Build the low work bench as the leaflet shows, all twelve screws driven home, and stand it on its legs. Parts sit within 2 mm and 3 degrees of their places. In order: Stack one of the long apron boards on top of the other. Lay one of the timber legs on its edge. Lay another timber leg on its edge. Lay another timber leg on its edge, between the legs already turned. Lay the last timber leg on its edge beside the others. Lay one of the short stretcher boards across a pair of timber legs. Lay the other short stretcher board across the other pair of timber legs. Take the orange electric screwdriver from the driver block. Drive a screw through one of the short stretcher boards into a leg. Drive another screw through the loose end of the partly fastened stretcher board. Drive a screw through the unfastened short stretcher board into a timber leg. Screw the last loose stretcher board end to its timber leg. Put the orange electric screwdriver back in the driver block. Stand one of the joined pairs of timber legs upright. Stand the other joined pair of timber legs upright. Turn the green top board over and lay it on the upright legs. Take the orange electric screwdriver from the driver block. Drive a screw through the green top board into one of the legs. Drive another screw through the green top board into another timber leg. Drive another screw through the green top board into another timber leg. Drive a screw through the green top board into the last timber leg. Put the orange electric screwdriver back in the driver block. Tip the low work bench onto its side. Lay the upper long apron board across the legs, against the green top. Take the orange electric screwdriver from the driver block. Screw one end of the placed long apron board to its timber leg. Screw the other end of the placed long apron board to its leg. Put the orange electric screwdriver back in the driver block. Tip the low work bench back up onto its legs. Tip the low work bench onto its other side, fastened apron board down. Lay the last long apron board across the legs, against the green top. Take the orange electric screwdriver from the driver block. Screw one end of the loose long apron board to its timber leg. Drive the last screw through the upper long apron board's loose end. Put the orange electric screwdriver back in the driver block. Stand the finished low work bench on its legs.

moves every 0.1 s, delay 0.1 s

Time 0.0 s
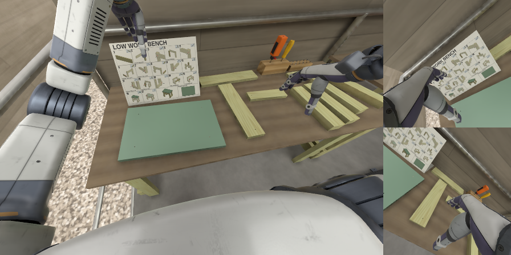C554 R582567329501600500478500598096t515488623i521606624m504606625r487607622l472604602e631576264 L458544368499600499523499403096t515512623i521394624m504394625r487393622l472396602e420554304 E487554

hold
E509499
E528495
E547492
E551491
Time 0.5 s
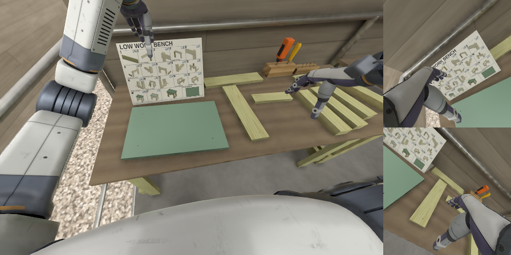C553 R588567323501600500484500599096t515488623i521606624m504606625r487607622l472604602e633576256 L466544370499600499517499402096t515512623i521394624m504394625r487393622l472396602e425554309 E491553

E537494
hold
hold
hold
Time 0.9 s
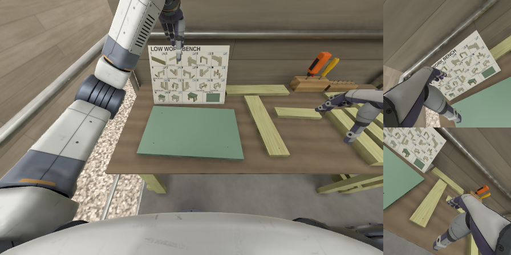C552 R601568309501600500499500600096t515488623i521606624m504606625r487607622l472604602e635577235 L488545373499600499502499400096t515512623i521394624m504394625r487393622l472396602e437555319 E500552

hold
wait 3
R500496500e500496500 L500496500e500496500
R500490500e500490500 L500490500e500490500
R500483500e500484500 L500483500e500483500
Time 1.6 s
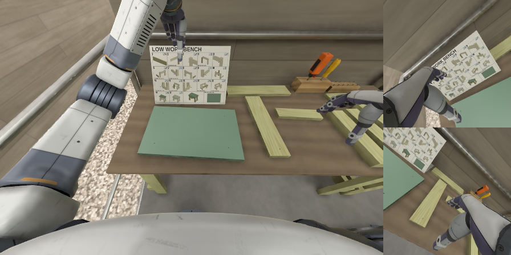C552 R601568308501600500500500600096t515488623i521606624m504606625r487607622l472604602e635577234 L489544373499600499502499400096t515512623i521394624m504394625r487393622l472396602e438555319 E500552

R500478500e500478500 L500478500e500478500
R500473500e501474501 L500473500e501474500
R500470500e502471502 L500470500e501472500
R500473500e501474501 L500473500e501474500
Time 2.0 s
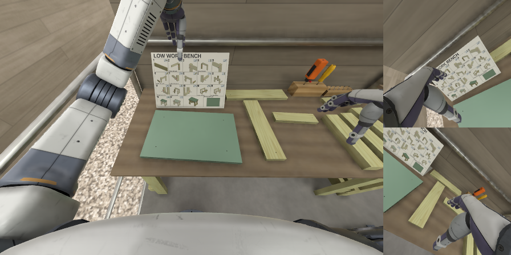C552 R601567308501600500500500600096t515488623i521606624m504606625r487607622l472604602e636576234 L489544373499600499502499400096t515512623i521394624m504394625r487393622l472396602e438554319 E500552

R500477500e500477500 L500477500e500477500
R500478500e500478499 L500478500e500478500
R500478500e500478499 L500478500e500478500
R500478500e500478500 L500478500e500478500
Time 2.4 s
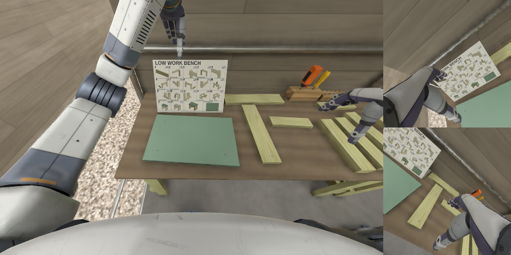C552 R601566308501600500500500600096t515488623i521606624m504606625r487607622l472604602e636576234 L489543373499600499502499400096t515512623i521394624m504394625r487393622l472396602e439555319 E500552

R500479500e500478500 L500478500e500478500
R500479500e500479500 L500479500e500479500
R500479500e500479500 L500479500e500479500
R500479500e500479500 L500479500e500479500
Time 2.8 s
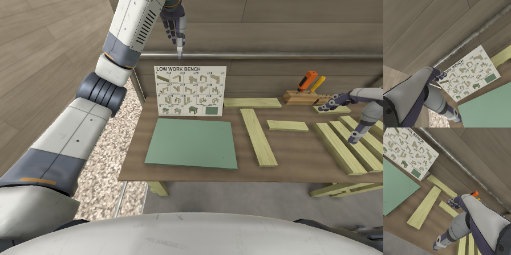C552 R601566308501600500500500600096t515488623i521606624m504606625r487607622l472604602e636575234 L489543373499600499502499400096t515512623i521394624m504394625r487393622l472396602e439553319 E500552

R500479500e500479500 L500479500e500479500
R500479500e500480500 L500480500e499480500
R500482500e499482499 L500482500e499482500
R500488500e498487498 L500488500e498486500
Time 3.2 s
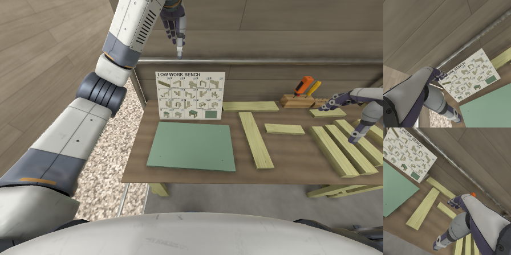C552 R601566308501600500500500600096t515488623i521606624m504606625r487607622l472604602e636575234 L489543373499600499502499400096t515512623i521394624m504394625r487393622l472396602e439553319 E500552

hold
hold
hold
hold
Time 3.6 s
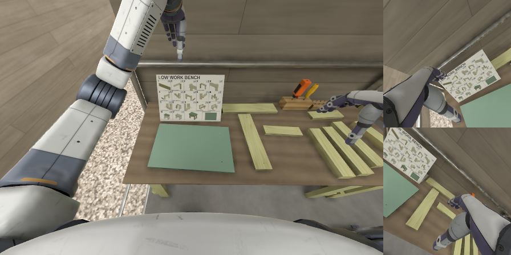C552 R601568308501600500500500600096t515488623i521606624m504606625r487607622l472604602e636577234 L489545373499600499502499400096t515512623i521394624m504394625r487393622l472396602e438555319 E500552

hold
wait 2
R499501502
R497502505500499500500
R494504508e500499504
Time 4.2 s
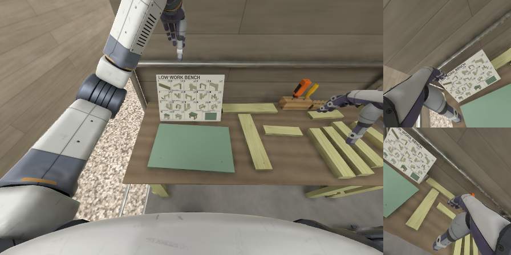C552 R601568308501600500500500600096t515488623i521606624m504606625r487607622l472604602e636576234 L489544373499600499502499400096t515512623i521394624m504394625r487393622l472396602e438554319 E500552

R491506511500498501500e500500506
R489508514501497501500e499500509
R487510517501497501500e500499510
R484511519501497501500e501497511
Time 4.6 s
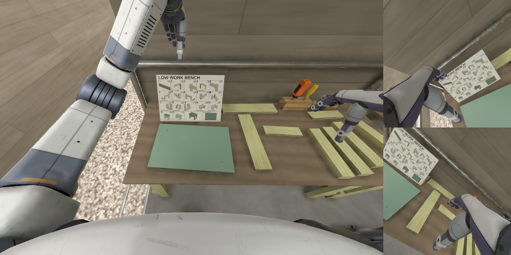C552 R598571312500600500497500600096t515488623i521606624m504606625r487607622l472604602e636576236 L489545373499600499502499400096t515512623i521394624m504394625r487393622l472396602e438555319 E500552

R482513520501496501500e501496511
R481515520501496500500e501497511
R480517519501496500500e500497511
R479519518501496500500e500496511
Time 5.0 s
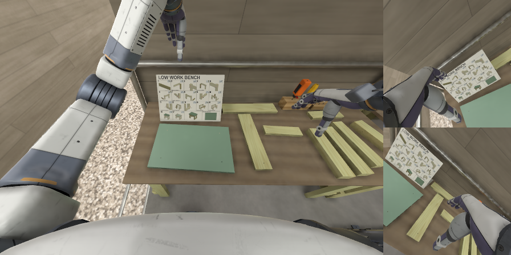C552 R591576320499600501492499600096t515488623i521606624m504606625r487607622l472604602e636574241 L489545373499600499502499400096t515512623i521394624m504394625r487393622l472396602e438555319 E500552

R479521518501495500500e500496511
R480522517501495500500e500496511
R480523515500495500500e501495510
R481523512500496500500e500495510
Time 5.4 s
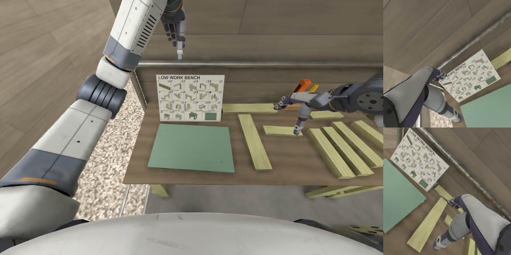C552 R583584327500600502486498599096t515488623i521606624m504606625r487607622l472604602e636572245 L489545373499600499502499400096t515512623i521394624m504394625r487393622l472396602e438555319 E500552

R483523509500496500500e500494508
R485522507500496500500e501492506
R487522506500497500500e502492504
R489521504500497500500e501493504
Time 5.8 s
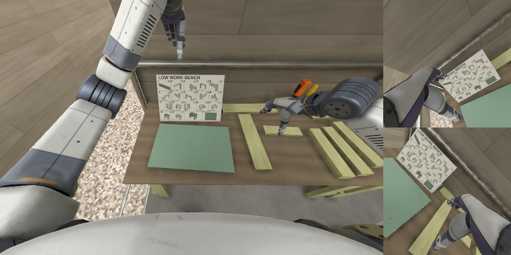C552 R576594331500600501480499598096t515488623i521606624m504606625r487607622l472604602e637570249 L489545373499600499502499400096t515512623i521394624m504394625r487393622l472396602e438555319 E500552

R491519502500497500500e501494502
R493517501500497500500e501495501
R494514501e501494502
R496511500500499500500e501495501
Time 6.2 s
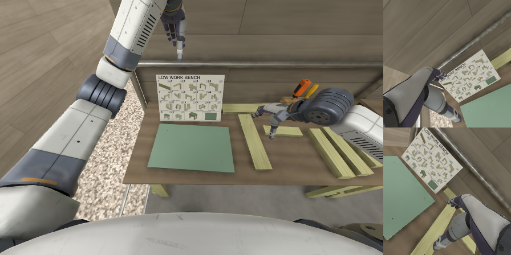C552 R572601332500600501476499597096t515488623i521606624m504606625r487607622l472604602e637567250 L489545373499600499502499400096t515512623i521394624m504394625r487393622l472396602e438555319 E500552

R497508500500499500500e500497501
R498506500e500498501
hold
hold
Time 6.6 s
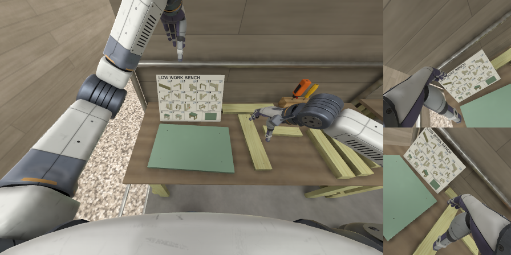C552 R570605332500600501474500597096t515488623i521606624m504606625r487607622l472604602e637566251 L489545373499600499502499400096t515512623i521394624m504394625r487393622l472396602e438555319 E500552

hold
R500500499
hold
B500499500
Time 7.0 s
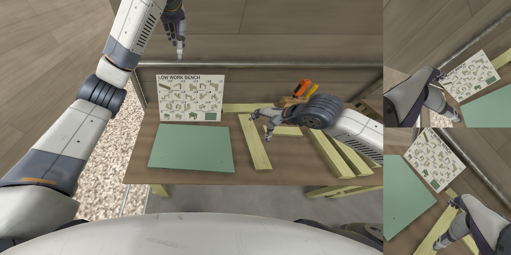C552 R570605332500600501474499597096t515488623i521606624m504606625r487607622l472604602e637566251 L489544373499600499502499400096t515512623i521394624m504394625r487393622l472396602e438555319 E500552

B500495500
B500488500
B500481500
B500473501
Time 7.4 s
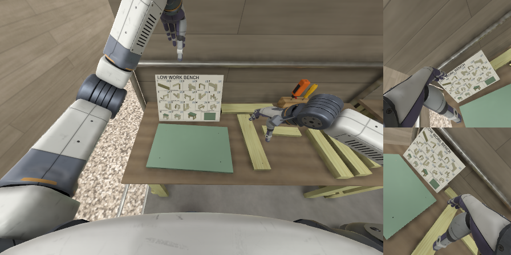C552 R571605332501600501474500597096t515488623i521606624m504606625r487607622l472604602e638565251 L489544373499600499502499400096t515512623i521394624m504394625r487393622l472396602e439555319 E500552

B500467501
B499460501
B499455500
B500450500
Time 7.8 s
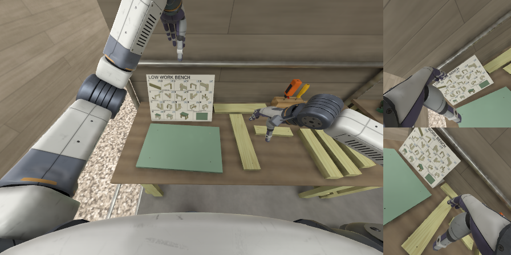C552 R570605332500600501474500597096t515488623i521606624m504606625r487607622l472604602e637565251 L489545373499600499502499400096t515512623i521394624m504394625r487393622l472396602e438555319 E500552

B500445501
B499439501
B499436501
B499433501
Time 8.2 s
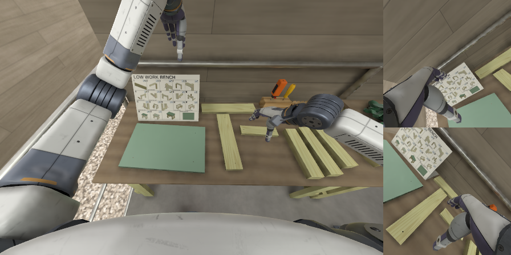C552 R571605332501600501474500597096t515488623i521606624m504606625r487607622l472604602e638565250 L489545373499600499502499400096t515512623i521394624m504394625r487393622l472396602e439555319 E500552

B499431501
B499429501
B499427501
B499427501
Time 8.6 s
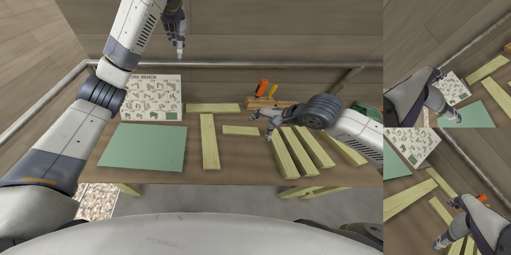C552 R570605332500600501474499597096t515488623i521606624m504606625r487607622l472604602e637565251 L489544373499600499502499400096t515512623i521394624m504394625r487393622l472396602e438555319 E500552

R501500500 B499427501
B499428501
B499430501
B499432501
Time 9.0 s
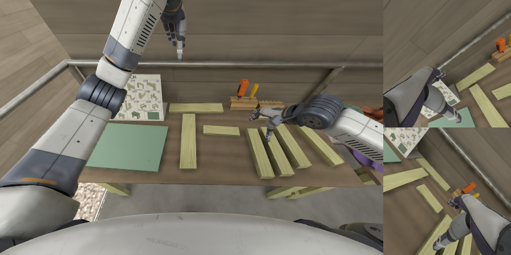C552 R570605332500600501474499597096t515488623i521606624m504606625r487607622l472604602e637565251 L489544373499600499502499400096t515512623i521394624m504394625r487393622l472396602e438555319 E500552

B499435501
B498439501
B498443501
B499448501
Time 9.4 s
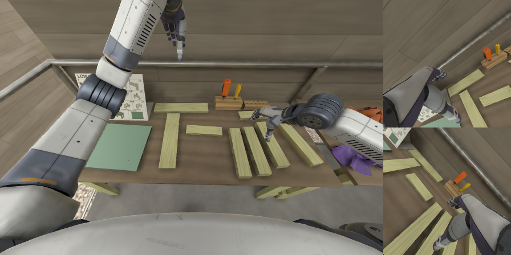C552 R570605332500600501474499597096t515488623i521606624m504606625r487607622l472604602e634565251 L489545373499600499502499400096t515512623i521394624m504394625r487393622l472396602e435555319 E500552

B500453501
B499459501
B499465501
B500471500
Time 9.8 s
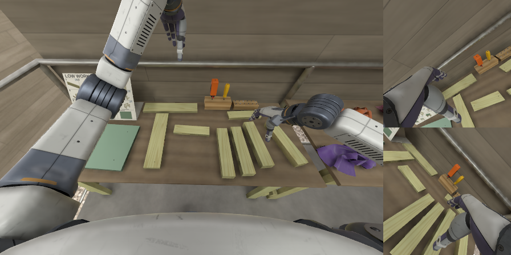C552 R570605332500600501474500597096t515488623i521606624m504606625r487607622l472604602e635565250 L489545373499600499502499400096t515512623i521394624m504394625r487393622l472396602e436554319 E500552

B499478500
B499485500
B500493500
hold
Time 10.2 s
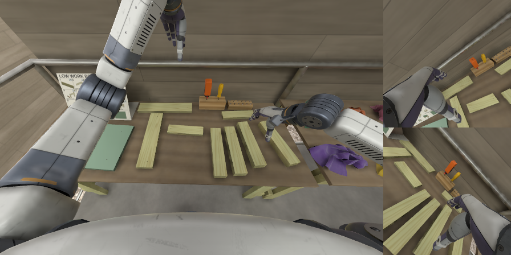C552 R570605332500600501474499597096t515488623i521606624m504606625r487607622l472604602e636565251 L489544373499600499502499400096t515512623i521394624m504394625r487393622l472396602e437555319 E500552

hold
hold
hold
hold
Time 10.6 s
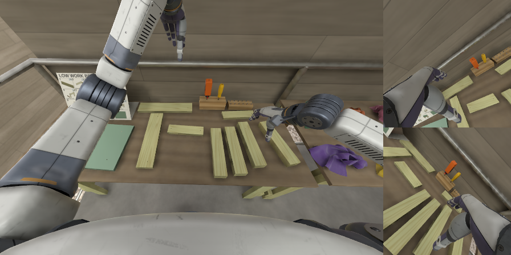C552 R570605332500600501474500597096t515488623i521606624m504606625r487607622l472604602e638565251 L489544373499600499502499400096t515512623i521394624m504394625r487393622l472396602e439555319 E500552

B500501501
B500507506
B501518514
B501531524
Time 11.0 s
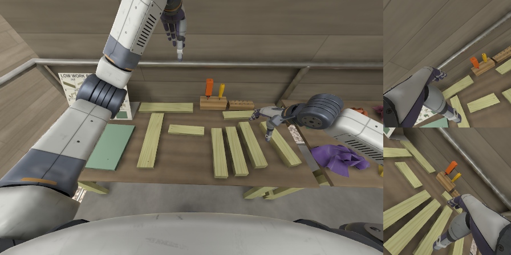C552 R570605332500600501474499597096t515488623i521606624m504606625r487607622l472604602e637565250 L489544373498600499502499400096t515512623i521394624m504394625r487393622l472396602e438555320 E500552

B501543532
B503553539
B506559545
B508563549
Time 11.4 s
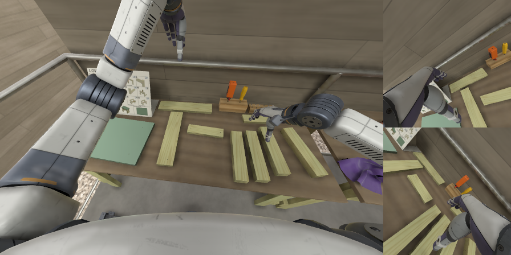C552 R570605332500600501474499597096t515488623i521606624m504606625r487607622l472604602e641565248 L489544373499600500502500400096t515512623i521394624m504394625r487393622l472396602e443555320 E500552

B510564550
B512562548
B514559546
B514552541
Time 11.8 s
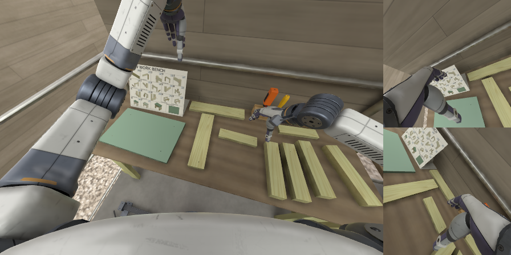C552 R570605332500600500474500597096t515488623i521606624m504606625r487607622l472604602e641566247 L489545373499600499502499400096t515512623i521394624m504394625r487393622l472396602e443555319 E500552

B513543535
B511532527
B508521518
B504509508
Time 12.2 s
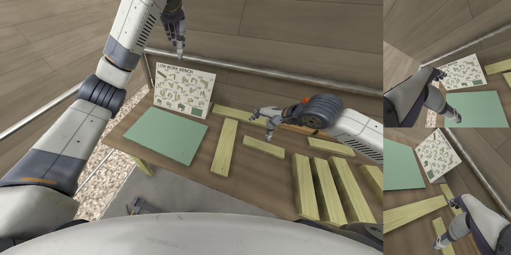C552 R571605332501600500474500597096t515488623i521606624m504606625r487607622l472604602e640566249 L489545373500600499502499400096t515512623i521394624m504394625r487393622l472396602e441555319 E500552

hold
hold
hold
hold
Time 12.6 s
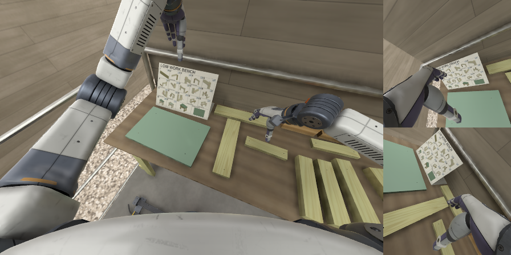C552 R570605332500600501474500597096t515488623i521606624m504606625r487607622l472604602e637566251 L489544373499600499502499400096t515512623i521394624m504394625r487393622l472396602e438555319 E500552

hold
R498504502500497500500 L494505498e490502499 B500500500
R497509502500494500500 L490509493500501500500e478503498
R494516504500489500500 L483517487500502500500e464508495
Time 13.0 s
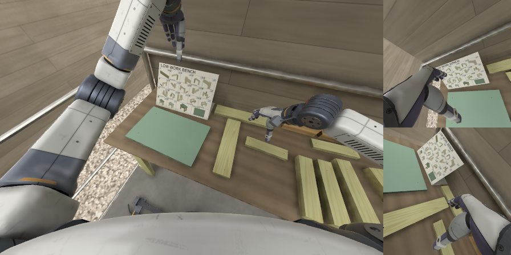C552 R570606333500600501472500596096t515488623i521606624m504606625r487607622l472604602e637566251 L488546373499600499502499400096t515512623i521394624m504394625r487393622l472396602e437555319 E500552

R489522508500484500500 L476523483500503500500e456509492
R484528512500479500500 L467531480500504500500e445511486
R482532514500476500500 L462536477499505500500e437510479
R482533515500475500500 L461539475499505499500e431507471
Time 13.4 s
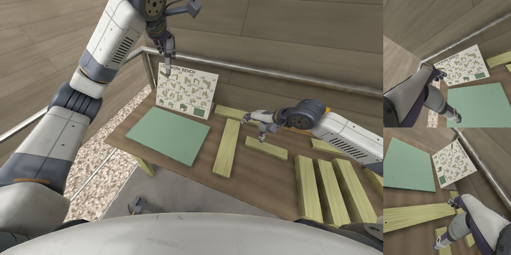C552 R565616336500600500450500586096t515488623i521606624m504606625r487607622l472604602e635571254 L477556366498600500497500400096t515512623i521394624m504394625r487393622l472396602e420558316 E500552

R483533514500475500500 L461539474499505499500e437507467
R482534512501475500500 L462538475499504500500e446514465
R482535511501475500500 L462536475499504500500e453521462
R483537512501476499500 L463535476500505500500e458521459
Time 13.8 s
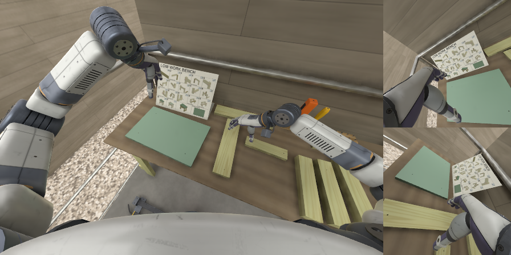C552 R559628341500600500426500567096t515488623i521606624m504606625r487607622l472604602e629582262 L464570357499600500491500400096t515512623i521394624m504394625r487393622l472396602e394562303 E500552

R486538513500478499500 L462535476500505500500e458517454
R489536510500483500500 L462536476500505500500e459513449
R492532508500488500500 L462537475499504500500e463511446
R496526504500493500500 L460537475499504500500
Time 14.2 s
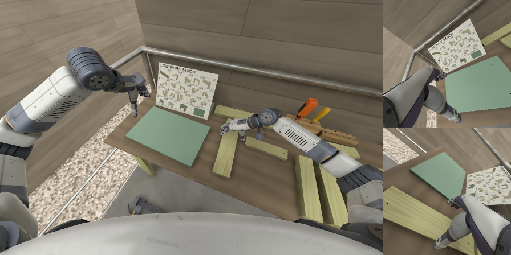C552 R553644345500600500408500540096t515488623i521606624m504606625r487607622l472604602e620591270 L447586345499600500484500401096t515512623i521394624m504394625r487393622l472396602e378570285 E500552

R499519502 L458537476500505500500
R500510500 L462533478500504500500
L468529480500503500500
R500500500 L478521486500503499500
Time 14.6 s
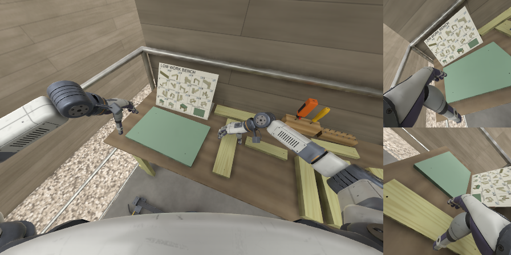C552 R552651346500600500407500536096t515488623i521606624m504606625r487607622l472604602e617594272 L432599337498600500478500402096t515512623i521394624m504394625r487393622l472396602e364567260 E500552

L486514491
L494506496
L498502498
hold
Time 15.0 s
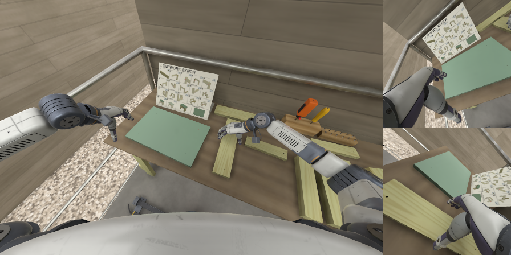C552 R552651346500600500407500536096t515488623i521606624m504606625r487607622l472604602e617594272 L426605333499600500476500403096t515512623i521394624m504394625r487393622l472396602e360561250 E500552

hold
hold
R501504500
R501508500
R501515499
